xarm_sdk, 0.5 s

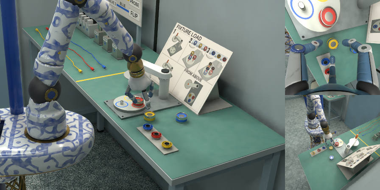R 439 194 89, 26 26 -93, 93 -33 17, 59, tips 0 -37 146, 32 19 147, -33 19 147. Base. Camera 164 -1487 973, 14 88 -45, 99 -13 4
arm.set_servo_cartesian([439.2, 194.3, 89.0, 169.9, -19.0, 74.0])
arm.set_gripper_position(353)
arm.move_thumb(0.0, -37.3, 146.1)
arm.move_index(32.4, 19.1, 146.9)
arm.move_middle(-32.8, 18.7, 146.8)
base.move(0.0, 0.0, 0.0)

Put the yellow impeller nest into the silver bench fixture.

arm.set_servo_cartesian([447.9, 175.6, 66.4, 168.2, -20.1, 79.2])
arm.move_thumb(0.0, -37.4, 146.1)
arm.move_index(32.3, 19.0, 147.0)
arm.move_middle(-32.8, 18.4, 146.8)
base.move(0.1, 0.2, 0.0)
